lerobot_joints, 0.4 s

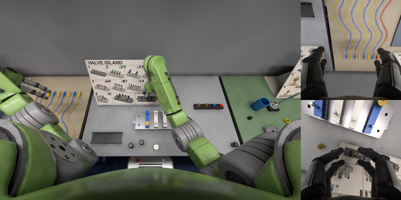R joints -25 -7 58 66 113 157 29, 461 -14 130, 0 1 -100, -33 95 1, 33, tips 18 -24 146, 18 25 146, -18 25 146, -18 -25 147. L joints 50 13 80 23 67 -156 -73, 401 575 252, 0 0 -100, 0 100 0, 126, tips 18 74 147, 18 -74 147, -18 -74 147, -18 74 147. Torso joints 789. Base. Head 0 62. Camera 97 2 767, 47 0 -88, 0 -100 0
{"right_j1.pos": -25.4, "right_j2.pos": -7.4, "right_j3.pos": 57.7, "right_j4.pos": 65.9, "right_j5.pos": 112.7, "right_j6.pos": 156.8, "right_j7.pos": 28.9, "right_grip.pos": 27, "right_thumb_x.pos": 18.2, "right_thumb_y.pos": -24.5, "right_thumb_z.pos": 146.4, "right_index_x.pos": 18.4, "right_index_y.pos": 25.0, "right_index_z.pos": 146.3, "right_middle_x.pos": -18.4, "right_middle_y.pos": 24.8, "right_middle_z.pos": 146.4, "right_ring_x.pos": -18.4, "right_ring_y.pos": -24.8, "right_ring_z.pos": 146.5, "left_j1.pos": 49.7, "left_j2.pos": 12.7, "left_j3.pos": 79.7, "left_j4.pos": 23.4, "left_j5.pos": 66.8, "left_j6.pos": -155.8, "left_j7.pos": -72.9, "left_grip.pos": 100, "left_thumb_x.pos": 18.4, "left_thumb_y.pos": 74.0, "left_thumb_z.pos": 146.6, "left_index_x.pos": 18.4, "left_index_y.pos": -74.1, "left_index_z.pos": 146.5, "left_middle_x.pos": -18.4, "left_middle_y.pos": -74.1, "left_middle_z.pos": 146.5, "left_ring_x.pos": -18.4, "left_ring_y.pos": 74.1, "left_ring_z.pos": 146.5, "t1.pos": 789.3, "forward.pos": 0.0, "left.pos": 0.0, "turn_left.pos": 0.0, "pan.pos": 0.0, "tilt.pos": 62.0}

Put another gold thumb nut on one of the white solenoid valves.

{"right_j1.pos": -16.3, "right_j2.pos": -19.1, "right_j3.pos": 69.6, "right_j4.pos": 62.9, "right_j5.pos": 119.5, "right_j6.pos": 148.9, "right_j7.pos": -12.1, "right_grip.pos": 26, "right_thumb_x.pos": 18.0, "right_thumb_y.pos": -24.4, "right_thumb_z.pos": 146.7, "right_index_x.pos": 18.4, "right_index_y.pos": 24.7, "right_index_z.pos": 146.2, "right_middle_x.pos": -18.4, "right_middle_y.pos": 24.2, "right_middle_z.pos": 146.4, "right_ring_x.pos": -18.4, "right_ring_y.pos": -24.4, "right_ring_z.pos": 146.4, "left_j1.pos": 49.6, "left_j2.pos": 12.6, "left_j3.pos": 79.8, "left_j4.pos": 23.4, "left_j5.pos": 66.8, "left_j6.pos": -155.9, "left_j7.pos": -72.9, "left_grip.pos": 100, "left_thumb_x.pos": 18.4, "left_thumb_y.pos": 74.0, "left_thumb_z.pos": 146.6, "left_index_x.pos": 18.4, "left_index_y.pos": -74.1, "left_index_z.pos": 146.5, "left_middle_x.pos": -18.4, "left_middle_y.pos": -74.1, "left_middle_z.pos": 146.5, "left_ring_x.pos": -18.4, "left_ring_y.pos": 74.1, "left_ring_z.pos": 146.5, "t1.pos": 789.3, "forward.pos": 0.0, "left.pos": 0.0, "turn_left.pos": 0.0, "pan.pos": 0.0, "tilt.pos": 61.9}
